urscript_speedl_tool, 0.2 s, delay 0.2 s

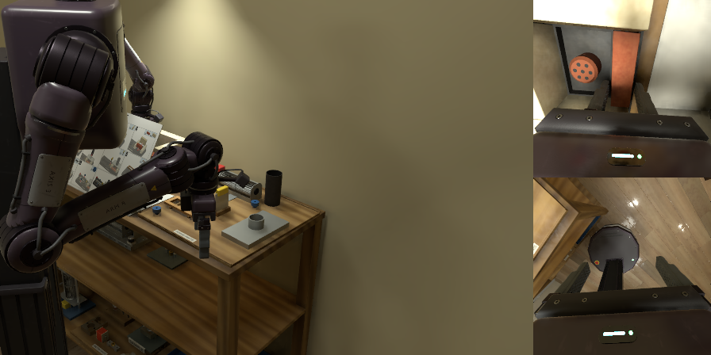R -110 589 959, 0 100 0, 21 0 -98, 110. L -415 693 1719, 0 100 0, -62 0 -79, 42. Base. Camera 776, 2 41 91, 100 -6 0

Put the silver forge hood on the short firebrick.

speedl(in_tool([-0.001, 0.002, 0.000, 0.00, 0.00, 0.00]), a=5) # right
rq_move(0) # right
speedl(in_tool([0.121, -0.016, -0.156, -0.01, 0.00, 0.01]), a=5) # left
rq_move(100) # left
set_base([0.000, 0.000, 0.00])
